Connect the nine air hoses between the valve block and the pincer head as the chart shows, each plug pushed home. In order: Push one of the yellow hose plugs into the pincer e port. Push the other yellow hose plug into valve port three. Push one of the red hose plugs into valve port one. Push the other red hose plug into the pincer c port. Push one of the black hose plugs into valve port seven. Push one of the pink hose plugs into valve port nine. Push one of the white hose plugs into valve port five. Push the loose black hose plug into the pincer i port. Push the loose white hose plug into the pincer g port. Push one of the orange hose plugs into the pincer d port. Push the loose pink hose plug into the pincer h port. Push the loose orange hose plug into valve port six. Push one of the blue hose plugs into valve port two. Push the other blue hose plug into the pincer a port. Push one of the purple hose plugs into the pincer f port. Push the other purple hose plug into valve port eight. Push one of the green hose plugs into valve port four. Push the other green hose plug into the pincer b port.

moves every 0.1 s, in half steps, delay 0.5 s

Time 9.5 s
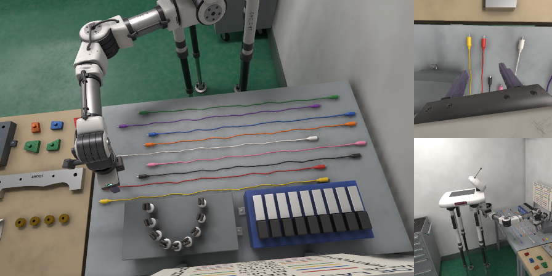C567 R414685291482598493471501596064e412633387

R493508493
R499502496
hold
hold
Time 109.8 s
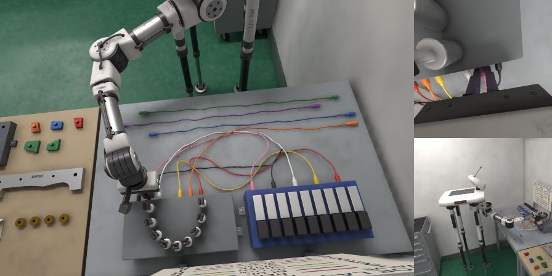C567 R442696282501599483400500492013e417642378

R498500504
R500500506
hold
hold
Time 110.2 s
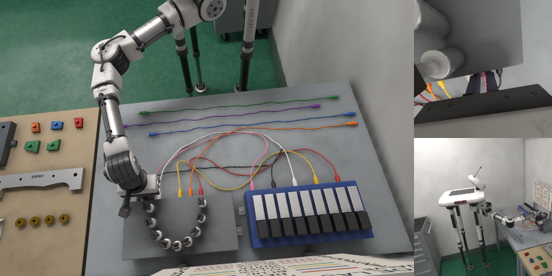C567 R442696280501599484400500492013e418642376

R501500504501498499514
R500500506501498499509
hold
hold
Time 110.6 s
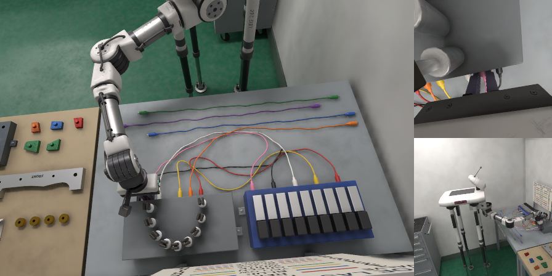C567 R442696280501598482400499492012e417642378

hold
hold
R500490503e497484503
R499472511e492480510
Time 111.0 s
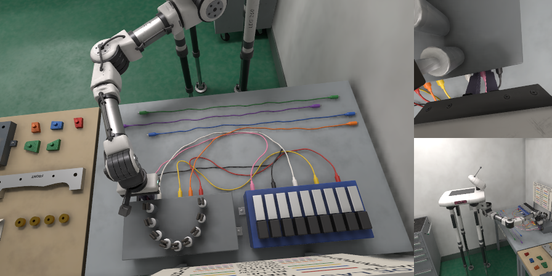C567 R442697280501598482400500491014e417642378

R512454525500498500500e488474516
R536444537500492500500
R567450544501486501500
R596474543501480501500
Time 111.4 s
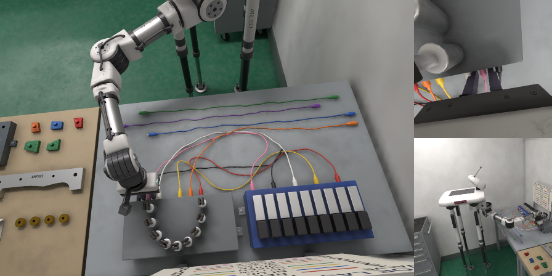C567 R442696281502598483400500491021e417643378

R615494541501476499500e506496489
R620502540501474499500
R618502538500472500500
R618500538500472500500
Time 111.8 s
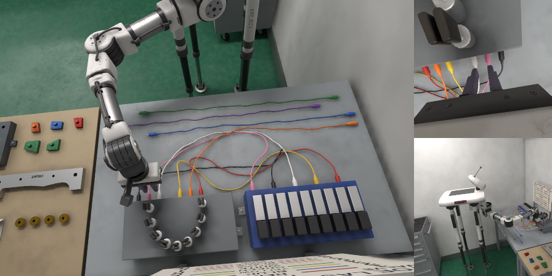C567 R447687287502598482401500488021e415637381

R617502540503470500500e526500463
R617500540503468500500e532494455
R618502538500468500500e539494454
R618504541500468500500e544500450
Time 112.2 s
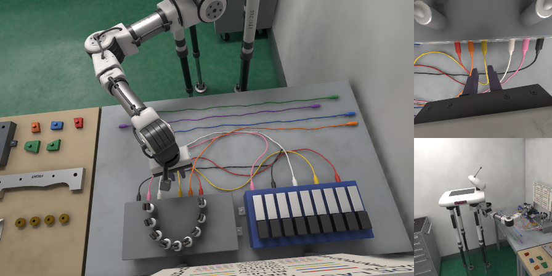C567 R470685296504599483404499471021e416636380

R617500540501466499500e548494449
R617506540503466500500
R617500537500466500500
R617504540500466500500
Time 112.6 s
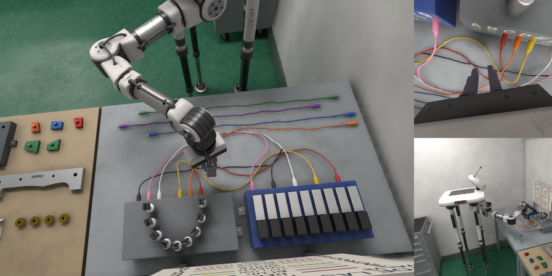C567 R495685304507599485413499450021e421636372

R617504543500466500500e573496447
R617504543503466500500
R615502541501466499500
R617500540500466500500
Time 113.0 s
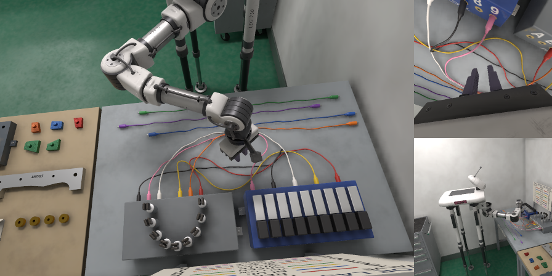C567 R520686312510599488428499431021e432635360

R616500538500466500500e601492460
R617500540500468500500
R617502537500468500500
R618502538500470500500
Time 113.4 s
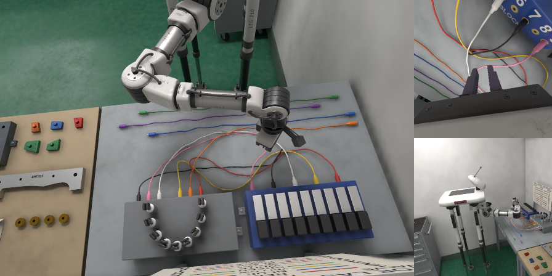C567 R545686321512599492447499415021e448635349

R618502538501470499500e611496486
R617502540501472499500
R615502541500474500500
R615504541499474499500e614500510
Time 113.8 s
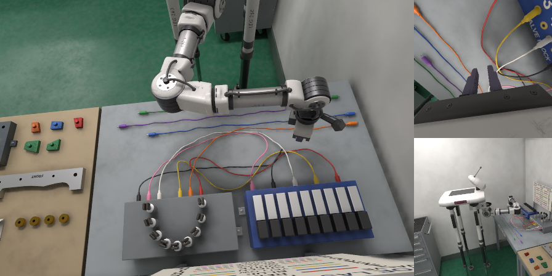C567 R569686329513599495469499405021e469635340

R609512536499476499500e605500515
R592524533500482500500
R568532525500488500500
R546530515499492499500
